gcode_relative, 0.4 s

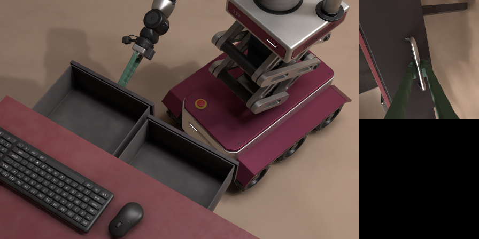R 563 -183 574, 86 28 -42, -40 -13 -91, 5. Camera 1134 773 2198, -34 -38 -86, -77 64 2

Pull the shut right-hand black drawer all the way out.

G91 G1 X-9.5 Y-3.2 Z0.0 A0.0 B0.0 C0.0 S0.0
